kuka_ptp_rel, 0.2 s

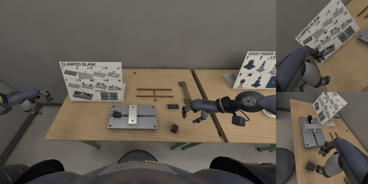R joints 0 106 -30 134 119 -27 -32, 309 -263 205, -21 16 -96, 64 77 -1, 32, tips 14 24 124, 23 70 126, 7 71 126, -10 41 66, -21 39 59. L joints 100 116 -100 132 82 -56 7, 351 430 272, 0 0 -100, -98 18 0, 49, tips 15 -15 124, 24 -78 125, 6 -79 125, -10 -40 66, -21 -39 60. Torso joints 839. Base. Camera 124 -1 681, 59 -1 -80, -1 -100 0

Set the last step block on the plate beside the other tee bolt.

R: PTP_REL {A1 -2.75, A2 -8.80, A3 5.66, A4 0.49, A5 -7.17, A6 -7.43, A7 0.55}
L: PTP_REL {A1 0.03, A2 -0.01, A3 0.12, A4 0.03, A5 0.07, A6 -0.13, A7 0.02}
L: GRIP(49.1)
